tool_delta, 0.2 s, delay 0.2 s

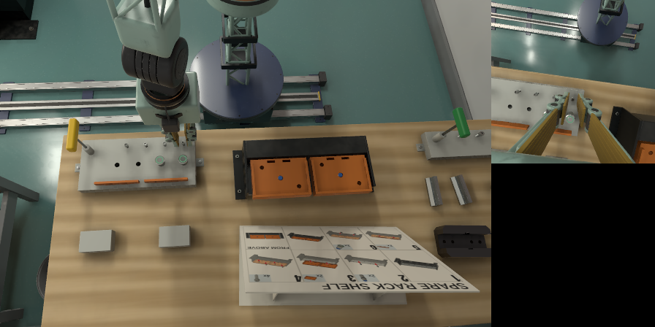R -120 807 343, 0 100 0, 100 0 7, 22. Base. Camera 871, 6 94 32, 100 -6 0

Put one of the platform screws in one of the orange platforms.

R500500504500500500500 B500500500
